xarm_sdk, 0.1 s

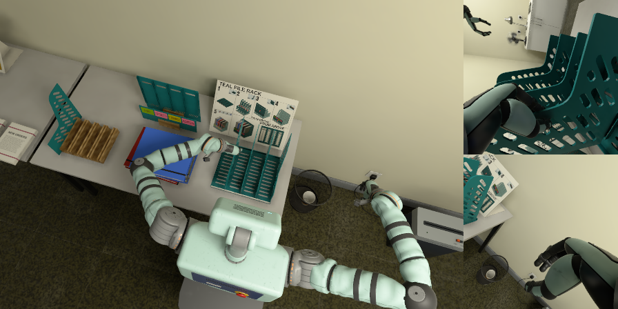R 394 -420 384, 0 0 -100, 100 0 0, 27, tips 12 20 105, 18 59 105, 3 59 105. L 528 118 193, 55 -10 -83, 5 99 -9, 0, tips 12 -33 104, 17 -42 105, 4 -43 106. Base. Camera -137 20 1523, 43 7 -90, 27 -96 5
right.set_servo_cartesian([394.4, -420.2, 384.5, 180.0, 0.1, 90.0])
right.set_gripper_position(280)
right.move_thumb(12.1, 19.7, 104.6)
right.move_index(17.7, 58.8, 105.4)
right.move_middle(3.5, 58.9, 105.2)
left.set_servo_cartesian([528.1, 117.5, 192.7, -173.6, 33.5, -179.1])
left.set_gripper_position(0)
left.move_thumb(12.1, -32.6, 103.8)
left.move_index(17.0, -42.4, 105.5)
left.move_middle(3.7, -43.2, 106.0)
base.move(0.0, 0.0, 0.0)

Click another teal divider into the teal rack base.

right.set_servo_cartesian([394.4, -420.3, 384.3, 180.0, 0.0, 90.0])
right.move_thumb(12.2, 19.4, 104.6)
right.move_index(17.7, 59.0, 105.8)
right.move_middle(3.5, 59.1, 105.9)
left.set_servo_cartesian([527.9, 117.8, 192.5, -173.5, 33.5, -179.1])
left.move_thumb(14.5, -49.5, 96.9)
left.move_index(15.9, -28.1, 99.0)
left.move_middle(4.1, -35.9, 102.2)
